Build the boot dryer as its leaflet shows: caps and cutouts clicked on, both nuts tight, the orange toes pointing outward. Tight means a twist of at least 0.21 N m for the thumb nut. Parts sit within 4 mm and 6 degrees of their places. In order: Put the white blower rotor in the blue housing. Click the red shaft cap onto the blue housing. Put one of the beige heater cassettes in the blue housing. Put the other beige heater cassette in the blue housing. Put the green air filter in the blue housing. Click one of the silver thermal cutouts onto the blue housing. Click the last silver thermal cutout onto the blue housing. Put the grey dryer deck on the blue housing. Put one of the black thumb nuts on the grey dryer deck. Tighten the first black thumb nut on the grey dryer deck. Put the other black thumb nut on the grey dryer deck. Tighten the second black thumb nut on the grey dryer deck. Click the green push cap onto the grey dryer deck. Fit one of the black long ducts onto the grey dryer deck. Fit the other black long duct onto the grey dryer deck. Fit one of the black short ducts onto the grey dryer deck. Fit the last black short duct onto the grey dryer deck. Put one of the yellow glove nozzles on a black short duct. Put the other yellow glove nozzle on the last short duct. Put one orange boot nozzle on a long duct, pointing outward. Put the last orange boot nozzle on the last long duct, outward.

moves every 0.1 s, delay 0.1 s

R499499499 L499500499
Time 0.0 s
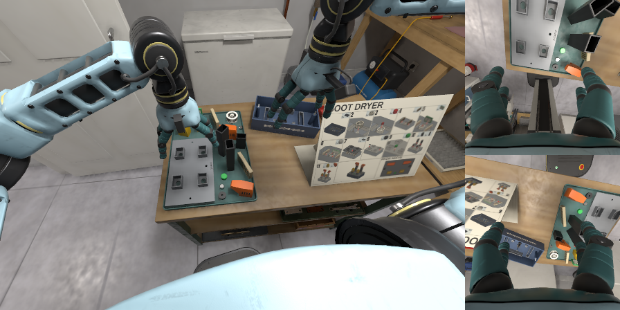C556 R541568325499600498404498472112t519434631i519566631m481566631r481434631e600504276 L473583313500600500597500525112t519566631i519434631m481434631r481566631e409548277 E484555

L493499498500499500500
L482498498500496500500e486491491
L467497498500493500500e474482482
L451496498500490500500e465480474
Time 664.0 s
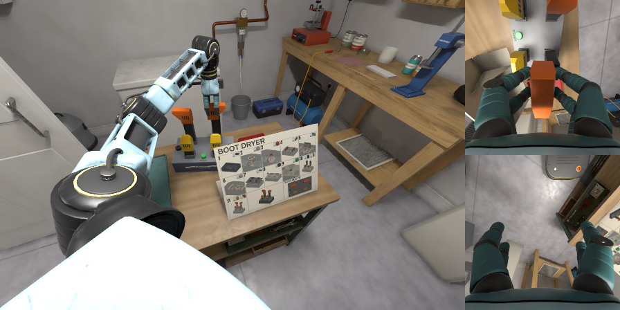C549 R604571244498600500425498567112t519434631i519566631m481566631r481434631e594506168 L482598399502600499496501600030t519523630i519477631m481477630r481523630e444564335 E542548

L503501507
L501500502
hold
hold
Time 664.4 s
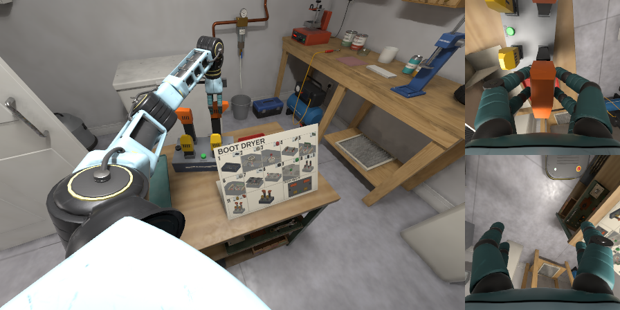C549 R604571244498600500425498567112t519434631i519566631m481566631r481434631e594506168 L484599403501600500496500600030t519523630i519477631m481477630r481523630e450563336 E542548

hold
hold
hold
L497499499
L495500499500499501500
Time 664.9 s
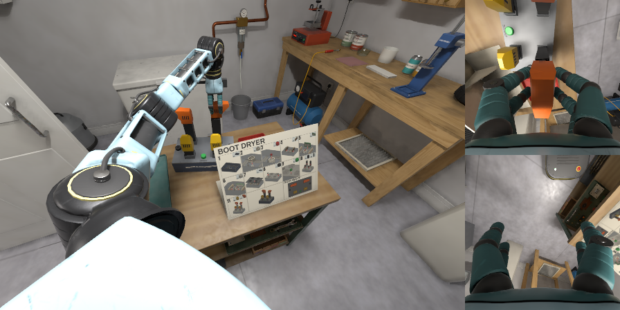C549 R604571244497600500425498567112t519434631i519566631m481566631r481434631e594506168 L484599403501600501496499600030t519523630i519477631m481477630r481523630e450563336 E542548

L494501499
L495502499
hold
hold
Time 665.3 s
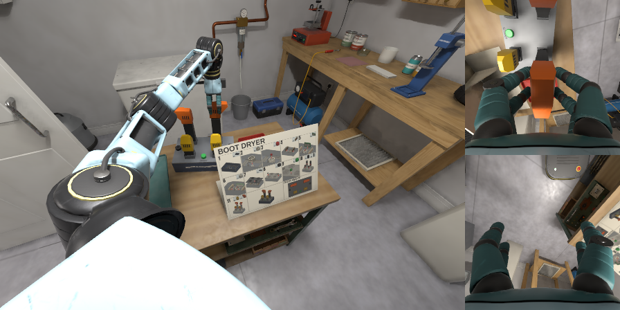C549 R604571244497600500425498567112t519434631i519566631m481566631r481434631e594506168 L483600404500600501495499600030t519523630i519477631m481477630r481523630e449563336 E542548

hold
L500499498
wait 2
L501500497
L501501496500501500500
hold
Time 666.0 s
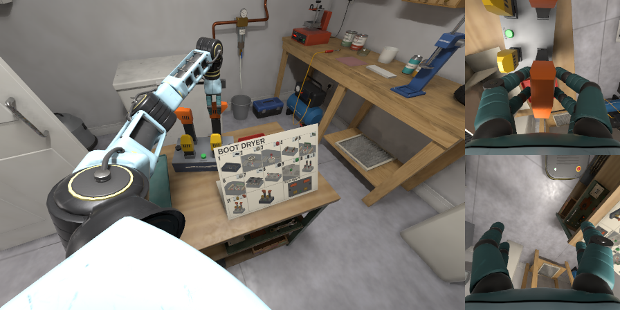C549 R604571244497600500425498567112t519434631i519566631m481566631r481434631e594506168 L483600403500600501495499600030t519523630i519477631m481477630r481523630e449563336 E542548

hold
hold
L500499498
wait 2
L500500498
L500501499
L500502499
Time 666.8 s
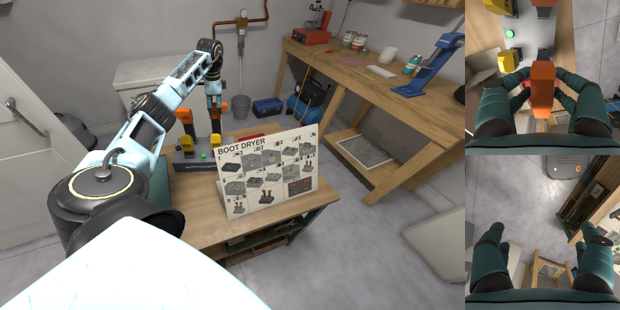C549 R604571244497600500425498567112t519434631i519566631m481566631r481434631e594506168 L483600403500600500496500600030t519523630i519477631m481477630r481523630e449564336 E542548

L499503499
L499504498
L499504497
L499505498
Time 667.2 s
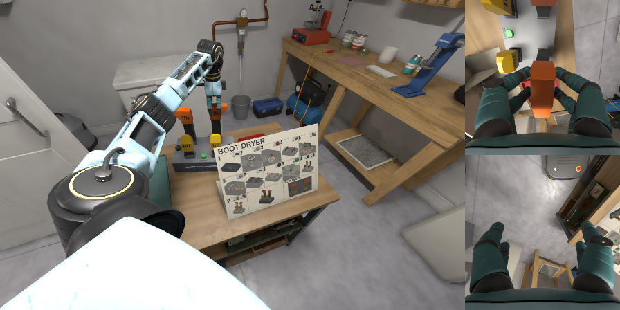C549 R604571244497600500425498567112t519434631i519566631m481566631r481434631e594506168 L483601403500600500496500600030t519523630i519477631m481477630r481523630e449564336 E542548

L499506498
L499508499
L500508498
L500508499
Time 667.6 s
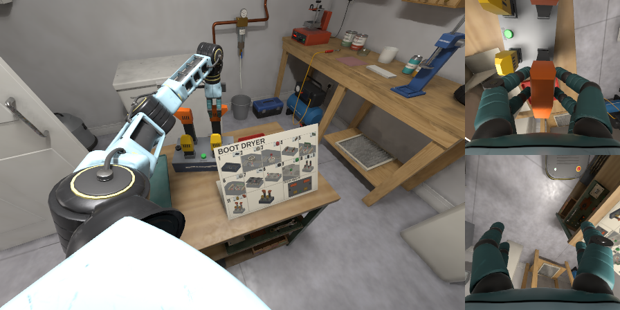C549 R604571244497600500425498567112t519434631i519566631m481566631r481434631e594506168 L483604403500600500496500600030t519523630i519477631m481477630r481523630e448565336 E542548

L500506499
L500504499
hold
hold
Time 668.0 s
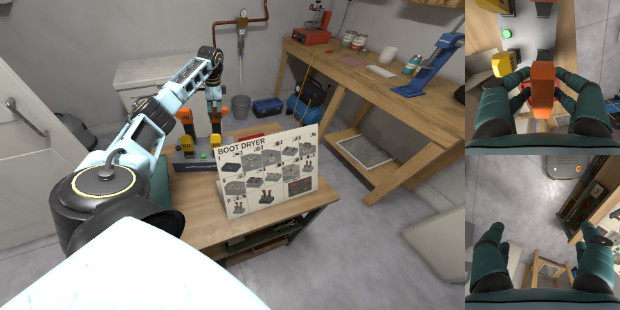C549 R604571244497600500425498567112t519434631i519566631m481566631r481434631e594506168 L483606403500600500496500600030t519523630i519477631m481477630r481523630e448566336 E542548

hold
hold
L500500499
L500499499
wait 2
Lt500494498i500511497m500511496r500488496
Lt500498499i500504499m500504499r500496499
Lt500501500i500499500m500499500r500501500
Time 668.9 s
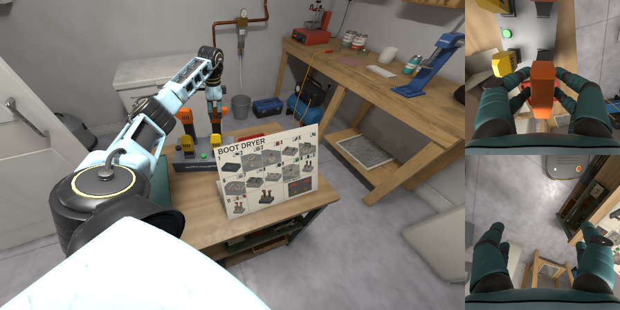C549 R604571244497600500425498567112t519434631i519566631m481566631r481434631e594506168 L483606403500600500496500600031t519524630i519477631m481476630r481523630e448566336 E542548

Lt500503500i500497500m500497500r500503500
Lt500505500i500495500m500495500r500505500
Lt500511500i500488500m500489500r500511500
Li500490500
Lt500506501m500493501
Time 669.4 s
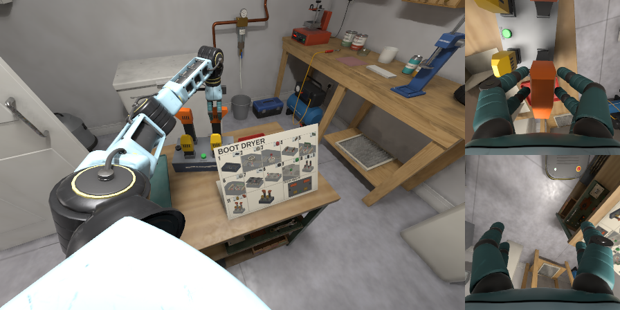C549 R604571244497600500425498567112t519434631i519566631m481566631r481434631e594506168 L483606403500600500496500600046t519532630i519470631m481469631r481530631e448566336 E542548

Li500497500
hold
Lr500500501
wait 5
L500493498
L500487498
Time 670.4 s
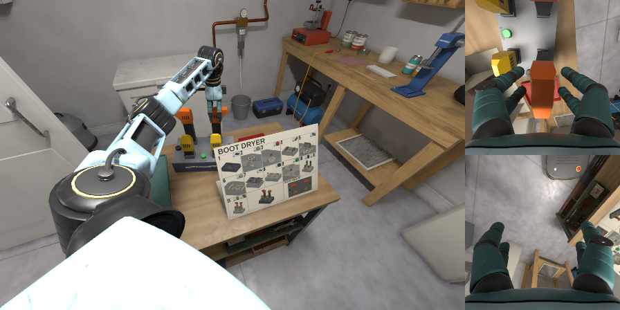C549 R604571244497600500425498567112t519434631i519566631m481566631r481434631e594506168 L483606403500600500496500600054t519535631i519465631m481464631r481535631e448566336 E542548

L500478498
L499473498
L496467493500499500500
L492465486
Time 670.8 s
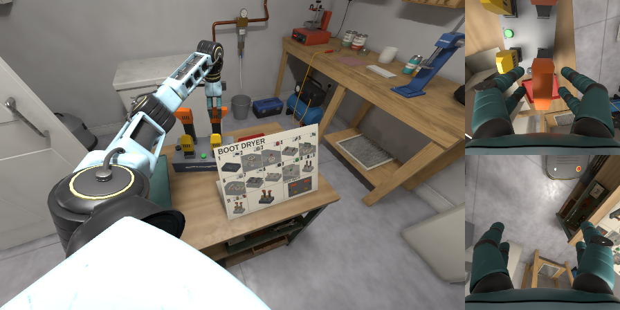C549 R604571244497600500425498567112t519434631i519566631m481566631r481434631e594506168 L483601403500600501496499600054t519535631i519465631m481464631r481535631e448564336 E542548

L485470473500497500500e468493494
L479479461500496500500e450491487
L473488451499495500500e439489480
L469493447499494500500
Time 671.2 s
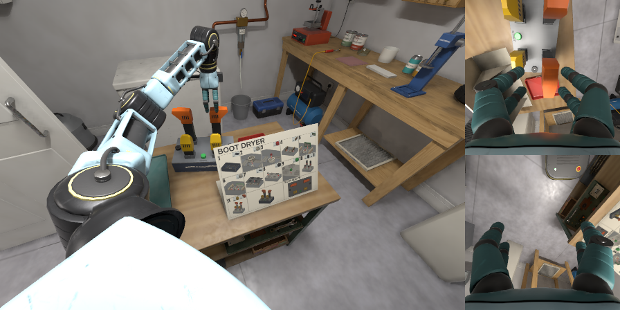C549 R604570244497600500425498567112t519434631i519566631m481566631r481434631e594506168 L479591397500600502494498600054t519535631i519465631m481465631r481535631e440561334 E542548

L465496447498492499500
L462498449498489499500t500506500i500494500m500494500r500506500
L459501452499485498500t500518500i500482500m500483500r500518500
L457504455499482497500t500526500i500473500m500473500r500528500
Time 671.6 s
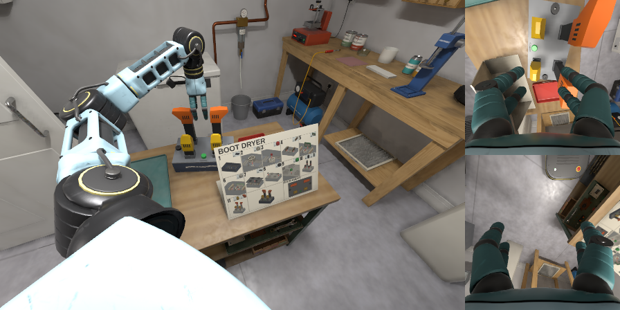C549 R604570244497600500425498567112t519434631i519566631m481566631r481434631e594506168 L470589382501600502486498599056t519536631i519464631m481464631r481535631e420555325 E542548

L455505457500480497500
L454506458500480496500t500512499e465453442
L453506458500479496500m500494499
L453507459500479496500r500502499
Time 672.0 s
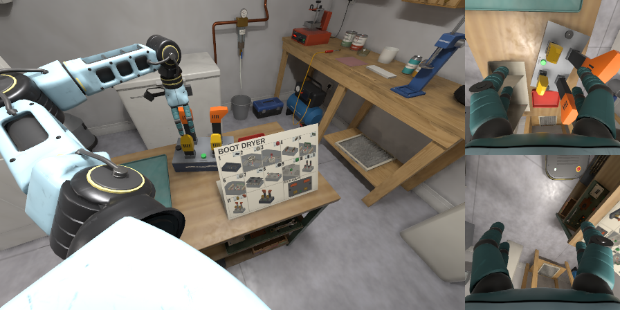C549 R604571244497600500425498567112t519434631i519566631m481566631r481434631e594506169 L456591369502600504467497594106t519561631i519439631m481439632r481561632e405539309 E542548

L452507458500479496500
L451506457500479497500i500499500
L451506456500479497500e489484436
L453505458500480497500e492490438
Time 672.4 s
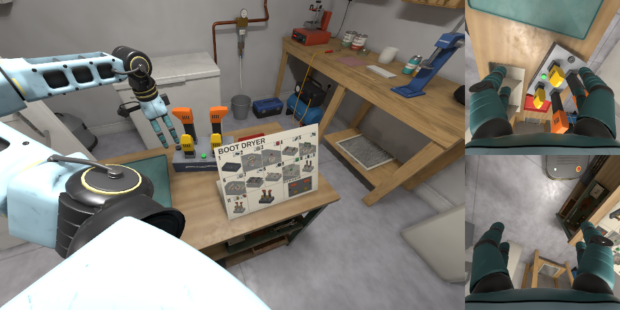C549 R604571244497600500425498567112t519434631i519566631m481566631r481434631e594506169 L441593357505600506447498585109t519563631i519438631m481437631r481563631e398529289 E542548

L461505464500483497500
L471504473500487498500
L483503483
hold
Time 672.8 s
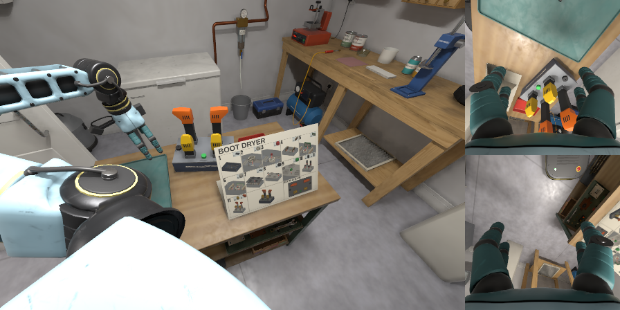C549 R604570244497600500425498567112t519434631i519566631m481566631r481434631e595506169 L429595346507599508431499573110t519563631i519437631m481437631r481563631e396526272 E542548

hold
hold
hold
hold
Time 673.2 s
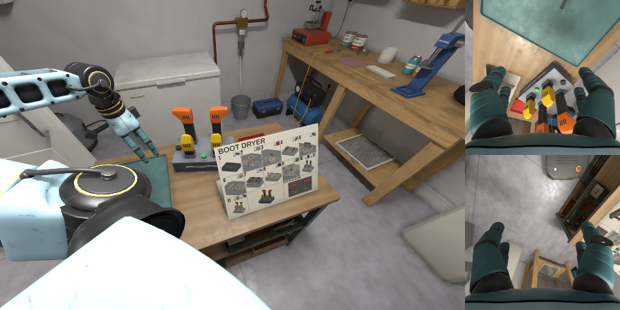C549 R604571244497600500425498567112t519434631i519566631m481566631r481434631e594506169 L426595344507599508429500571110t519563631i519437631m481437631r481563631e396526269 E542548

hold
hold
hold
hold
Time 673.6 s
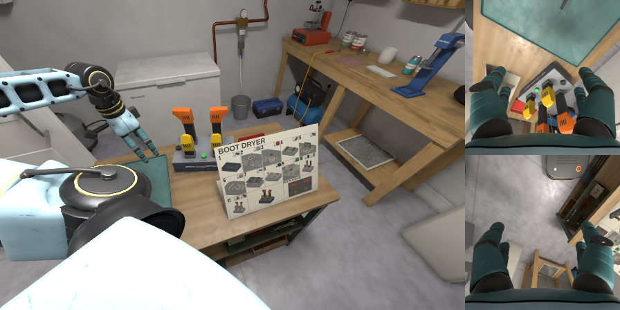C549 R604571244497600500425498567112t519434631i519566631m481566631r481434631e595506169 L426595344507599508429500571110t519563631i519437631m481437631r481563631e396526269 E542548

hold
hold
hold
hold
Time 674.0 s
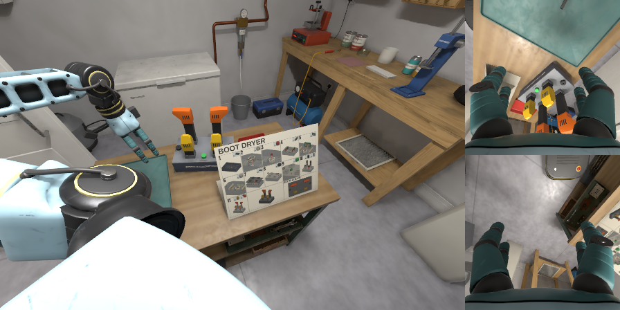C549 R604571244497600500425498567112t519434631i519566631m481566631r481434631e594506169 L426595344507599508429500571110t519563631i519437631m481437631r481563631e396526269 E542548

done
